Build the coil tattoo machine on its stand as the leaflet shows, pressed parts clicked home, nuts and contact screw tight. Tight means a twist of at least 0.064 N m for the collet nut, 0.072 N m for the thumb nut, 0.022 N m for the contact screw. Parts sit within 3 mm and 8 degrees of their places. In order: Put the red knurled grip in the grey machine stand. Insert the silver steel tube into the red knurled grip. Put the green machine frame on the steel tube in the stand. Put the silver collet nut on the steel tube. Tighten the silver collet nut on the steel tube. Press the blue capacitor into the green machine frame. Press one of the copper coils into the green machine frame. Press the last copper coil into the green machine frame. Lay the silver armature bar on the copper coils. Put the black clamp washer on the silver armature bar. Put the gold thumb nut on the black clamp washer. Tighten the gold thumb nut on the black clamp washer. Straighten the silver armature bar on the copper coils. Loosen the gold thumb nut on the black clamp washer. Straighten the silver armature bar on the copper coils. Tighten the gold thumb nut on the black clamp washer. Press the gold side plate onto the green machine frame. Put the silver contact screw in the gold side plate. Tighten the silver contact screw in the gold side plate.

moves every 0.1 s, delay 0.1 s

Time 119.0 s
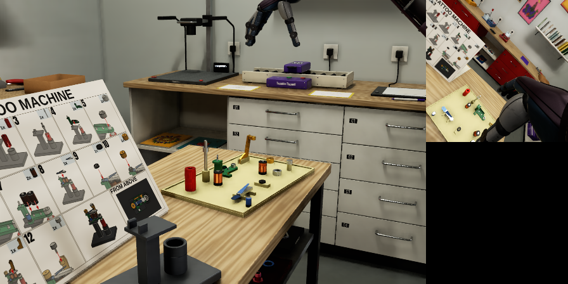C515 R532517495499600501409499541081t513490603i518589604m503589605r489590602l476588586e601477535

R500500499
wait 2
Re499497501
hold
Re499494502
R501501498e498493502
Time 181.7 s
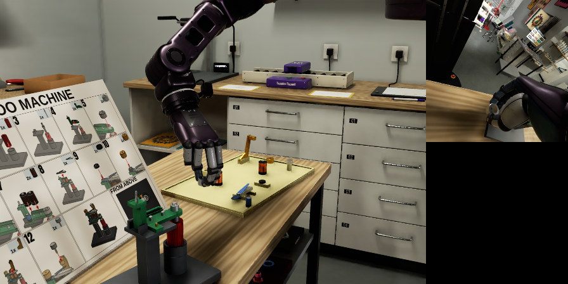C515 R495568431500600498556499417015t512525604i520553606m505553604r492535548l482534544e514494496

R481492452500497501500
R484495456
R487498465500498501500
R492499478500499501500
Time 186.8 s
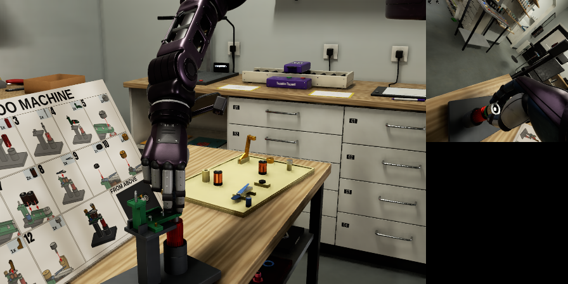C515 R487570411496600500491500400014t511526604i520552605m505553605r492536548l482535543e507488485

R502500498499526500500e516529517
R501500499499527501500
R501501499499534501500
R500501499499545501500t504510497m500495498r499500499
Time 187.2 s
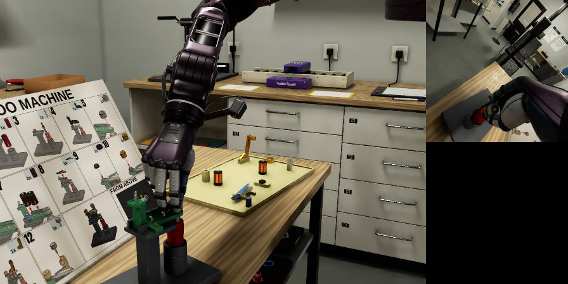C515 R488570410496600500456498410014t511526604i520552605m505553605r492536548l482535543e515501491

R500501499498552501500e526544491
R499500499498553501500e521538481
R500500499499537501500e512524482
R500501500500518500500e506512491
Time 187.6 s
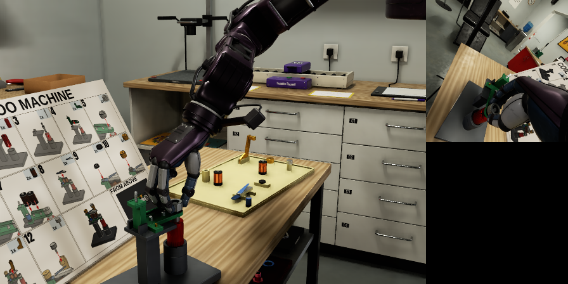C515 R487570409496600499410496457015t510525604i520551605m506554605r491536547l481535543e523516486

R499501501t505511497i499496499
hold
Rt503511497i500499500
R500501501501501499500t501506499m500496499
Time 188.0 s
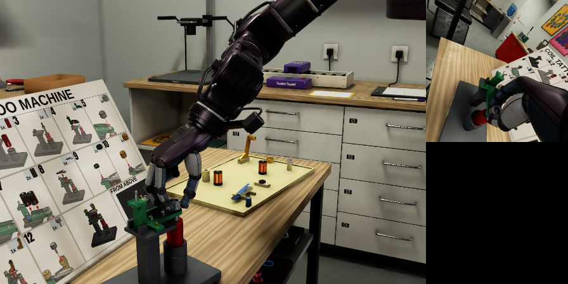C515 R487570409496600500406496465012t515527604i519549604m506555605r491536547l481535543e523516485

R500501500501504498500t497499500i500501500m500499500
R500499500501497497500t497496500i500502500m500502500
R500495499501476497500t497494500i500505500m500504500
R500491499500456498500t498490500i500510501m500508500r500499501l500500501
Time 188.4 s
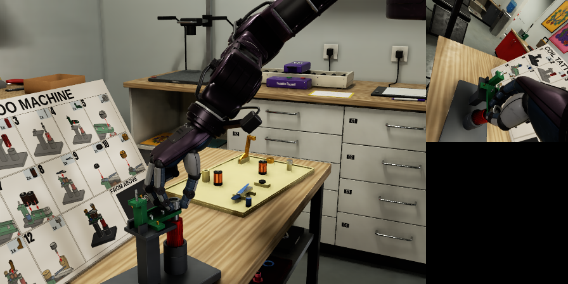C515 R487570410499600501408499462015t514526604i519550604m506556605r491536547l481535543e522514486

R501493499500446499500t499489500i500512501m500508500l500500502e478458518
R501496499499447500500t500492500m500505500r500498505l500499503e474453508
R500497498499456500500t500497500i500506500r500499503l501498505e476456497
R499497498499463499500e479462489
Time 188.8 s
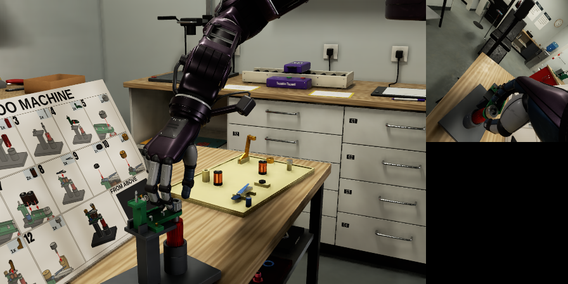C515 R487568410499600501454500411035t512515604i520561605m506564605r491534550l481535545e513497490

R499498498500466499500r500500504l500500502
R499499499500467500500l500500501
R500498498499467500500r500500504l500500501e501512490
R501498498499465500500l501499502e504521489
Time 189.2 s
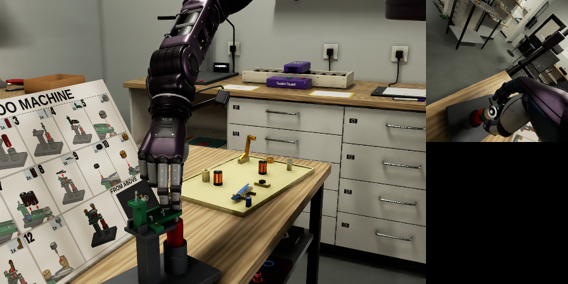C515 R487568410499600501500501400036t512515604i520563605m506564605r491534554l481534549e509493485

R502501499499459500500l501500501e501519477
R501504499500452500500t500502500i500498500m499498500l501500501e497513462
R501504497499461500500t500511500i500489500m499489500e497507465
R501502497500481500500t501504500i500498500m500498500
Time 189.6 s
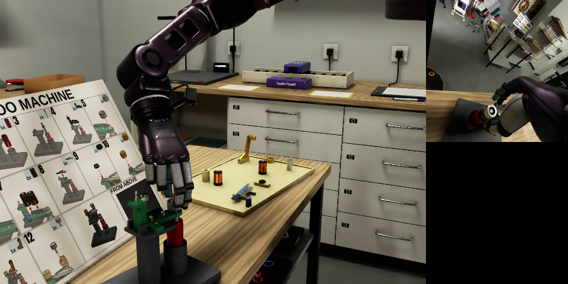C515 R487568410500600499555499416034t512516604i520562605m505563605r491534556l482533550e509499474

Rt500500501i500499500m500499500
Rt500498500i500495500m500495500
R501500500500500500500i500496500m500495500
Ri500495500m500495500
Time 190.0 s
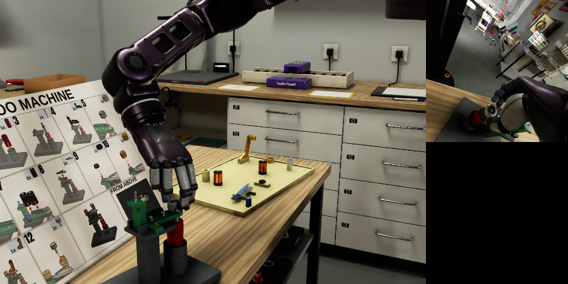C515 R487569410500600499562499422025t513519605i520556605m505557606r491534556l482533550e509499472

Rt500506499m500499499
R501499499t501513498i499495499m500496498r500500498l500500498
Rt502519495i499492498m500493497
Rt502518494i499491497m500492497r500500497
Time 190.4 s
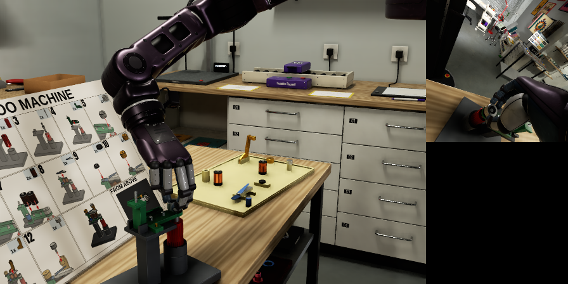C515 R487569410501600499562499422016t513524604i520554605m505552604r491534555l482533549e509499472

R501500499500513501500i499489496m499492497l501500498
R501500499501532501500t501512496i499491497m499494498r500500498
R502500500501543500500t501510498i499492498m500495499r500500498l501500498
R502500500500545500500t501512497r500500498l500500498e501486529
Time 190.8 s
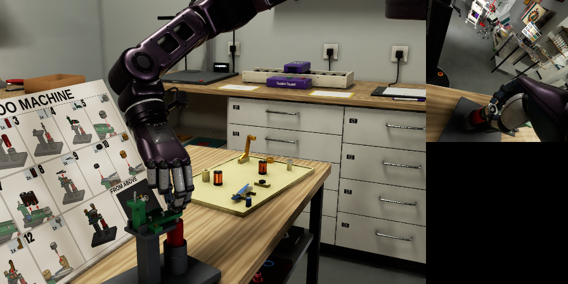C515 R487569410500600500538500408014t512526604i520553605m504551604r491534552l483533547e510498481

R502500500499543501500t502515496i498491498m500494498r500500498e498481520
R502500499499538500500t503517494i498491497m500493497r500500498l500500498e501490516
R503500498499534499500t503516495r500501498e510512515
R503500498500537500500t503514495m500494497r500501498l500501498e520532516
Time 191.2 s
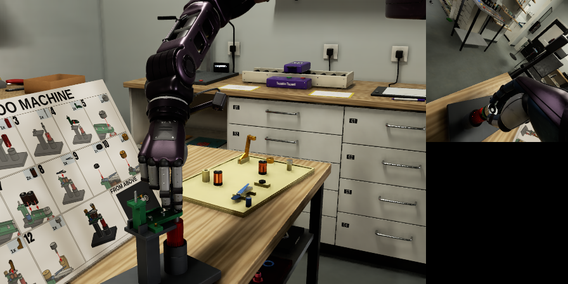C515 R487569410499600500483500402014t512526604i520553605m505551604r492534550l482533545e511495488

R502500499500543501500t503514496i498492498r500501498e526541510
R500500499500548501500t503513496
R500500499500550501500t504514495i498492497r500501499l500501499
R500500499500542501500t502507498i499496498m500497499
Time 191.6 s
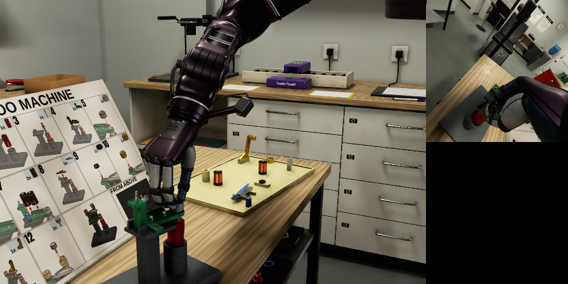C515 R487569410500600500430500429014t512525604i520553606m505551604r492535548l482534543e521511489

R500500499500526501500t499500500i501500500m500500501r500500501l500500501
R500499499501498500500t500498500i501502500m500503500l500499501
R500497499501467500500t500496500i500504500m500505500e485475513
R500496500501450500500t501490500i500510500m500511500r500500502l500500501e477460515
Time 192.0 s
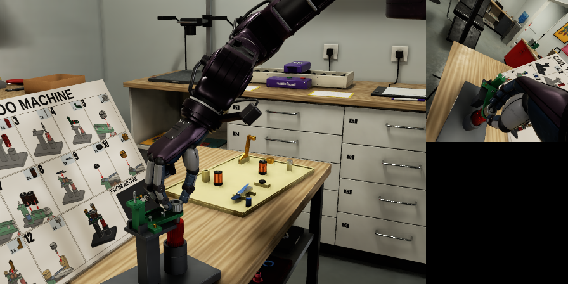C515 R487568409499600500417499444018t511523604i521555606m505553605r492535549l481534544e521512489

R500497500500450500500m500510500r500498503l500500502e475457507
R500498499500456499500t501494500i500506500r500498503l500499503e476459497
R500499499500460499500m500503500r500498503e479466489
R499498499500461500500r500500502l500500501
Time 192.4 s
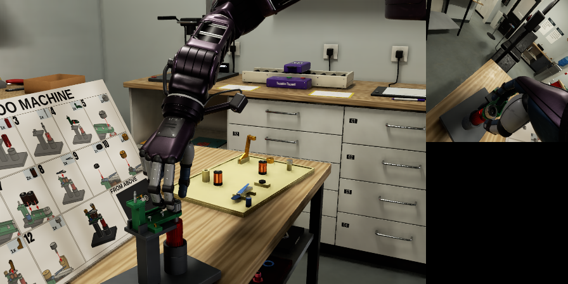C515 R487568410499600500469500405036t512515604i520564605m505563605r492533552l481534546e512496489

R499498499500462500500r500501503l501500503
R500499498500461499500e501515483
R501502499500452499500r500501502l501499503
R502505499499446499500t500506501i500494500m500495501
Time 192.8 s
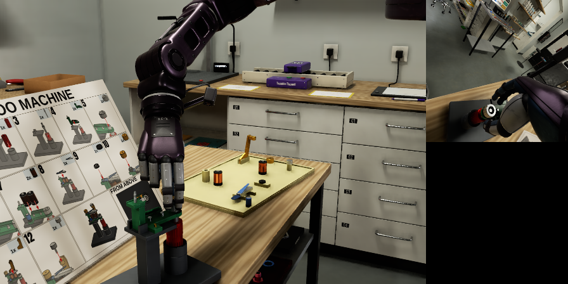C515 R487568410500600500523501403036t513515604i520564605m505563605r492534555l482533549e510499481

R502503497499462500500t500512501i500488500m500489501
R502501497500483500500t500502500i500498500m500498500
Rt501509498i499495499m500496498r500500499l500500499
Rt500503499m500498499r500499500l500501500
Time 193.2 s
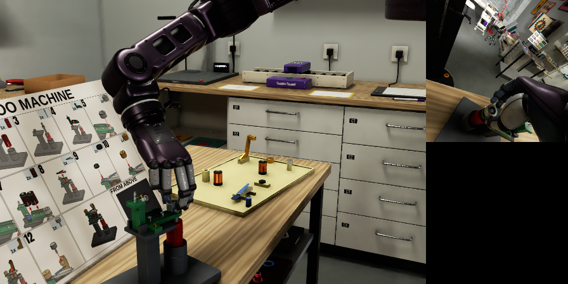C515 R487569410501600499563499422023t513521605i520557606m505557605r492534555l482533550e509501473

Rt501510498i499493499m500493499r500500499l500500499
R500500499t501515496i499491498m500491498r500500497l500500498
Rt501512496i500493498m500494498
R501500499500504500500t501512496l501500498
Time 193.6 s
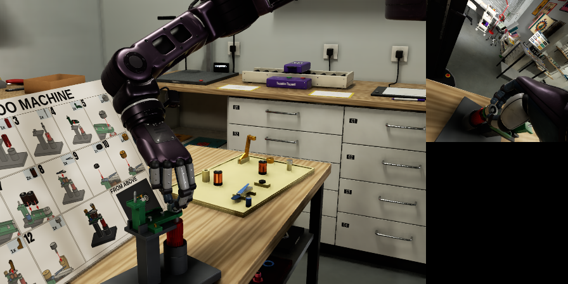C515 R487569410500600499563499422015t513526604i520553605m505553604r492534553l482533548e509501472

R501500499500520500500r500500498l501501498
R501500500500537501500r500500498e505496533
R501500500500545501500i498494499r500500498l500500498e505492535
R501501500500545501500t502514496i498493498m499494498r500500498l500500498e503488529
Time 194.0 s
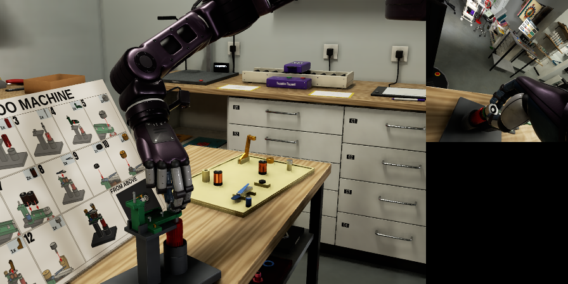C515 R487569410499600500533500406014t512526604i521553605m506553604r492534551l483534546e511499482

R502501499500543500500t502515495i498492498m499493498r500500498e503492522
R503500498499540499500t503517494i499491497r500501498l500500498e510508519
R503500498499541499500l500501499e521528516
R502500499500544500500m500493497l500501499
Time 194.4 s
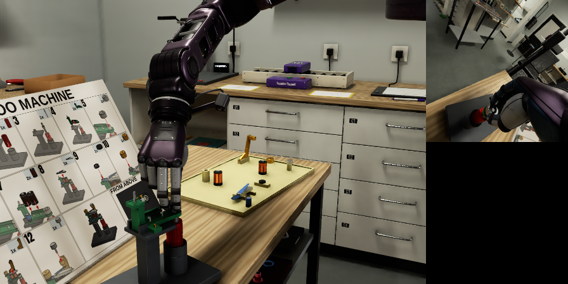C515 R487569410500600500475500403014t513526604i520553605m505552604r492534549l482533544e515502490

R500501500500549501500r499501499
R500501499500550501500
R500500499500544501500
R500500499501526501500
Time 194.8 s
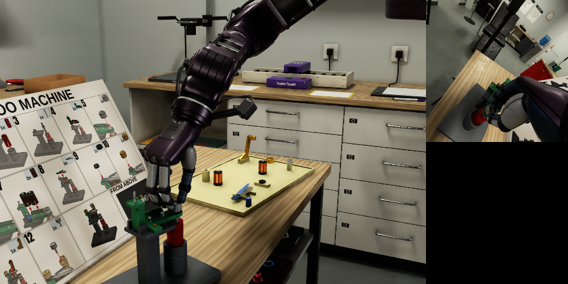C515 R487569409499600499421499438013t513526604i521553605m505552604r491535548l482534543e525516488

hold
hold
hold
hold
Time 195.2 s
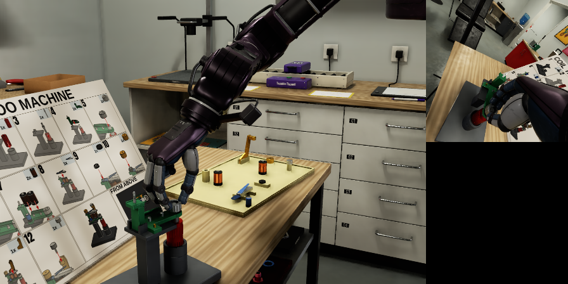C515 R487569410499600500413499451013t513526604i521553605m505552604r491535548l482534543e525518487

hold
hold
R501501498
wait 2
R501501498500503500500t502514496m500494498r500501499
R501500499500502500500t501506498i499497499m500498499
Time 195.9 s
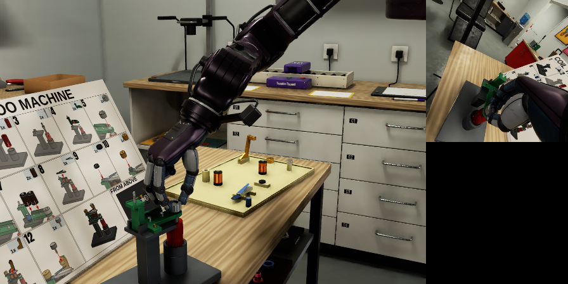C515 R487569409499600500412499452013t513526604i520553605m505552604r491535547l482534543e526518486

R501498499500480499500t500499500i500501500m500501500r500499500
R501496500501456499500t500497500i500503500m500503500r500499500e480467519
R500496500500448500500t500496500i500505500m500505500e474458515
R500497500499450500500t500490500i500510500m500510500r500500501l500500501
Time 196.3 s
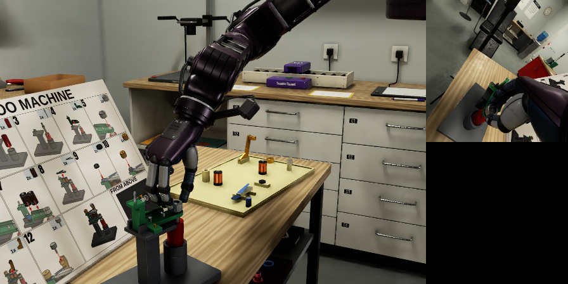C515 R487568409499600501443500418019t513523604i520556605m505555604r491535547l482534543e520508491

R500498499499454499500i500508500r500499505l500499504
R500498499500457500500t500494501
R499499499500458500500l500499502
R500500499500456500500r500500502l500500501
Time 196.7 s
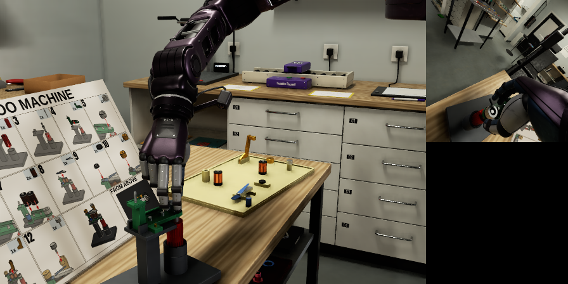C515 R487568410499600501501501400036t513515604i520563605m505564605r491534552l482533547e512498487

R501503499499450499500m501500501r500500502l500500501
R502504498499451499500t500508500i499492501m501493501r500500503l501499503
R503503497499468499500t500511500i499489501m500489501
Rt500503499i500498500m500498499
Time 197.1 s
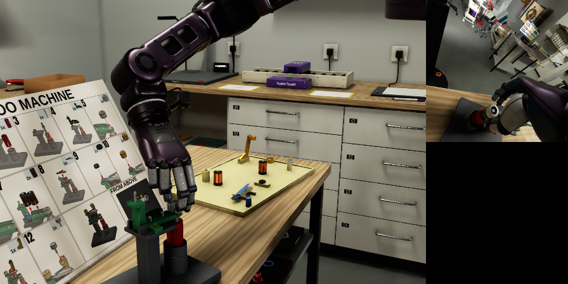C515 R487569410501600499557499418025t513521605i520558606m505559606r491534555l482533549e510501474

Rt500509498i500497499m500496498r500500499
R501499500t501514496i499496498m500496498r500500498l500500498
Rt502521494i499490497m500490497r500500497
Rl501500498
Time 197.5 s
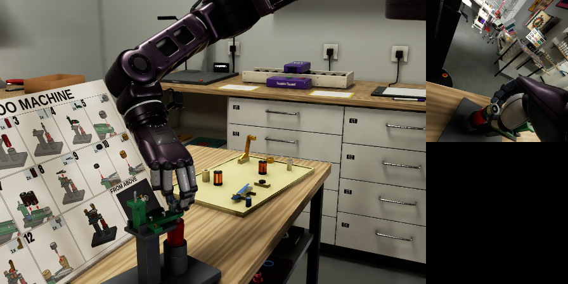C515 R487569410501600499559499419015t513528603i520555605m505555604r491534553l482532548e510501474

Rr500500498l501500498
R501499498500505501500i499492498m499492497r500500498
R501500499500522501500r500500498l500500498
R501500500501539500500t501516494r500500498l500500498
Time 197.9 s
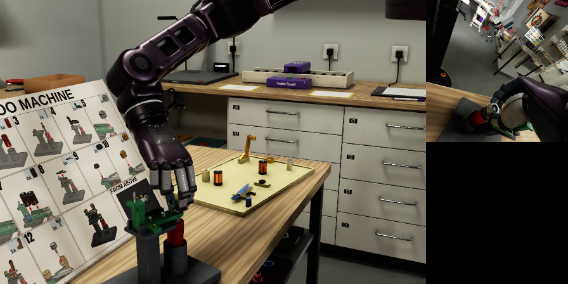C515 R487569410500600499548500413014t513528604i520554605m505554604r492534551l483532546e511501477

R501500500500545500500e504491532
R501500499500544500500m500493498r500501498l500501498e502488525
R502500498500542500500e507500521
R502499498499541500500e518520518
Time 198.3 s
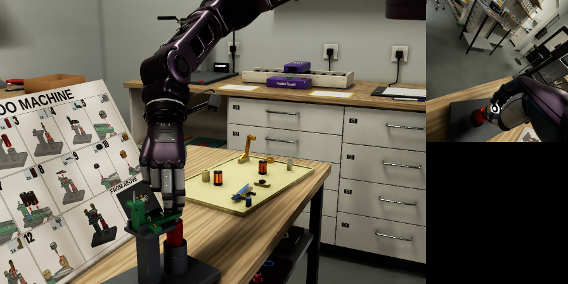C515 R487570410499600501490501401014t513528604i520554605m505554604r492534549l482533544e513499488

R501499498499543500500e524533513
R500500499500546501500m500493497r500501499l500501499
R499500499500550501500
R499499499500551501500
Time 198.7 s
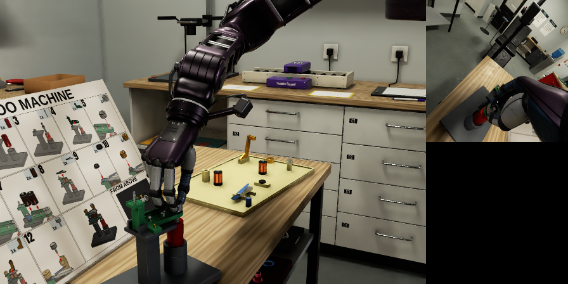C515 R487569409499600500434500425014t512528604i520554605m505554604r492535548l482534543e522513490

R499499499500543501500t501508498i499497499m500496499e513523483
R499500499501526501500t500501500i500501500m500500501r500499501l500499501
R500499500501498500500t500498500i500502500m500502500
R501497500501467499500t500496500i500504500m500504500
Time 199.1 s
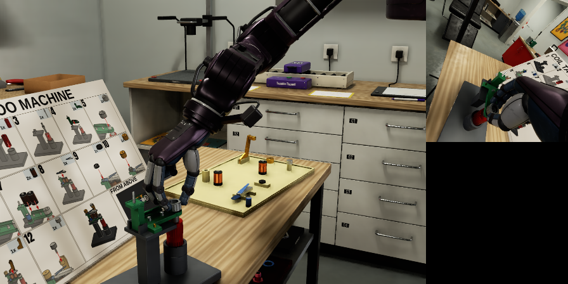C515 R487569409499600500412499453017t512526604i520555605m505555605r492534549l482534544e526518487

R501496500501449499500t501491500i500509501m500509500r500500501l500500501
R501497500501447500500t501489500i500507500m500509500r500499502l500500503
R500499500500451500500t501492500i500505500m500505500r500500505
R499499500500455499500r500500504l500501503
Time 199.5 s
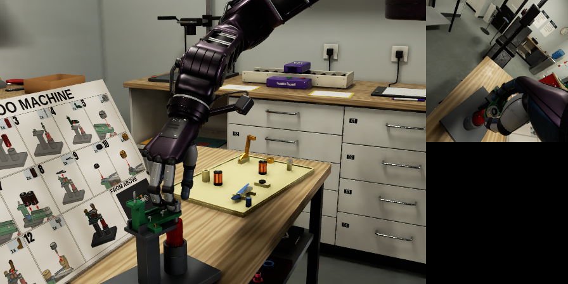C515 R488568410499600500463500407035t513516604i520563605m505564605r492534551l482533546e517504491

R497498500500457499500r500500503l501500503
R498498499500457500500r500500502l501499502
R500501498500452499500r500500502l500500501
R502505498500446499500t500502500i500498500m500498500l500499502
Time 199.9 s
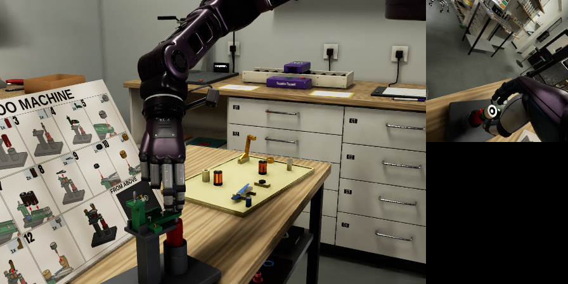C515 R487568410499600500524501403036t513515604i520563605m505564605r492534555l482533549e512500483

R502504498499457499500t500512500i500489500m500488500
R502501498499479499500t500505500i500498500m500498500l500500501
R502500499500494500500t499500500i500499500m500499500
Rt500499500i500499500m500499500
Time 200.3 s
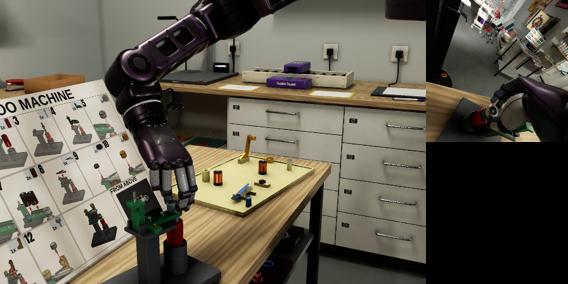C515 R487569410501600499559499419026t513521604i520559605m505559605r492534555l482533550e510502474

Rt500508499i499494500m500493499r500500499l500500499
Rt501516496i499490498m500490497r500500497l500500498
Rt500504500i500496500m500496500r500500501l501500500
Rt500502500m500499500r500500501l500500501
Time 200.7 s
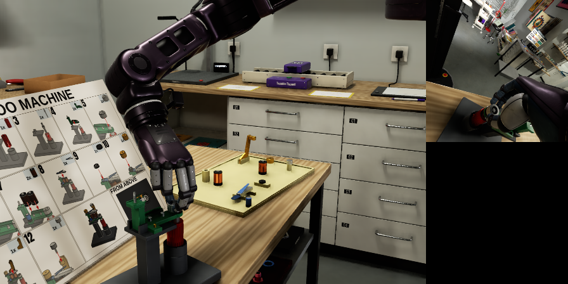C515 R487569410500600499559499419016t513525604i520553605m505554604r492534554l482533549e510502474

Rt500508498i499497499m500496499r500500499l500500499
R501499499500501500500t501517494i499493497m500493496l500500498
R501500499500514500500e501497512
R501500499501532500500t501517495i499492498m500491497r500500498l501501498
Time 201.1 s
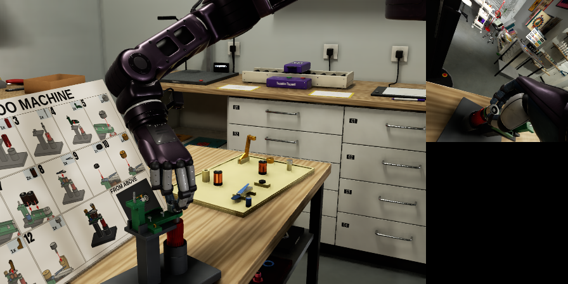C515 R487569410500600499553499415014t513526603i520552604m505553604r492534553l482533548e510501476

R500500500501543501500t501516495r500500498
R500500500500545501500r500500498l500500498
R502500499499543500500r500500498l500500498
R503500498499541499500e512510519
